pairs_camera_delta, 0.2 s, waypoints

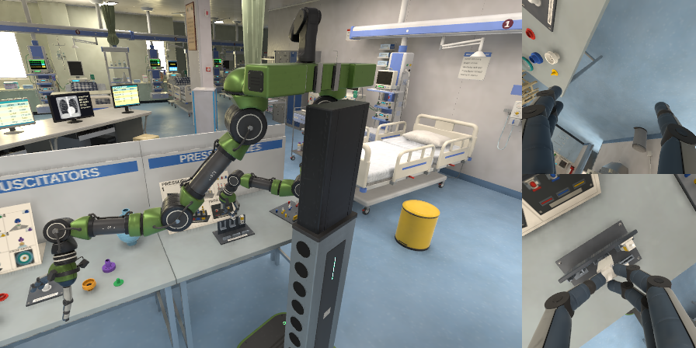R -160 216 1560, 16 82 56, 98 -18 -3, 4, tips 0 -12 144, 12 13 147, -12 4 144. L -660 400 888, -47 86 19, 82 50 -28, 126, tips 0 75 145, 12 -73 147, -12 -73 147. Base. Camera 1717, 2 -92 -39

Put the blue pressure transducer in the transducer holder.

R: position x=-2 y=+5 z=+3 rotation rx=+1.3 ry=+1.4 rz=-0.3 grip=-4 thumb thumb_x=+0 thumb_y=+7 thumb_z=-3 index index_x=+0 index_y=-13 index_z=-5 middle middle_x=+0 middle_y=+0 middle_z=+0 | L: position x=+0 y=+0 z=+0 index index_x=+0 index_y=+0 index_z=+0 middle middle_x=+0 middle_y=+0 middle_z=+0
